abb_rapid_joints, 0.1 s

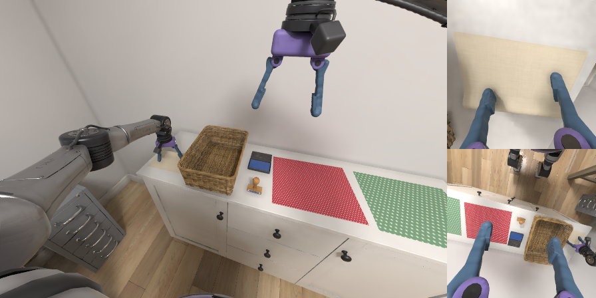R joints 115 7 -80 76 -68 108 -106, 445 3 1235, 0 0 -100, 0 100 0, 100. L joints 73 39 -88 36 -91 74 -158, 614 487 816, 0 0 -100, -42 91 0, 100. Torso joints 256. Camera 122 27 1358, 75 25 -62, 31 -95 0
T_ROB_R: MoveAbsJ [115.5,7.4,-80.0,76.0,-67.6,108.0,-105.6], vmax, fine, tool0;
T_ROB_R: g_MoveTo 100.0;
T_ROB_L: MoveAbsJ [72.7,38.9,-87.9,36.2,-90.8,73.8,-158.1], vmax, fine, tool0;
T_ROB_L: g_MoveTo 100.0;
Set_torso [255.7];

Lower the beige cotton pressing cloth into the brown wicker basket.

T_ROB_R: MoveAbsJ [115.5,7.4,-80.0,75.9,-67.6,108.0,-105.6], vmax, fine, tool0;
T_ROB_L: MoveAbsJ [72.4,38.6,-87.8,35.6,-90.8,73.5,-158.4], vmax, fine, tool0;
